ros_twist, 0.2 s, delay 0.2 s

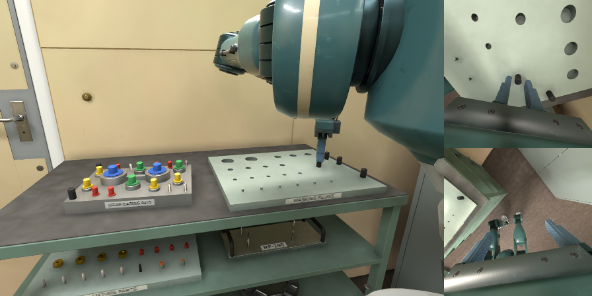R 341 -187 249, 0 0 -100, 0 -100 0, 110. L 487 163 55, 0 0 -100, 100 -1 0, 28. Base. Camera -270 210 292, 90 33 -29, 34 -94 -1

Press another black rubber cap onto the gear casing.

right_twist: {linear: {x: 0.000, y: 0.000, z: 0.000}, angular: {x: 0.00, y: 0.00, z: 0.00}}
right_gripper: {position: 0.110}
left_twist: {linear: {x: 0.000, y: 0.001, z: -0.016}, angular: {x: 0.00, y: 0.00, z: 0.00}}
left_gripper: {position: 0.011}
cmd_vel: {linear: {x: 0.000, y: 0.000}, angular: {z: 0.00}}
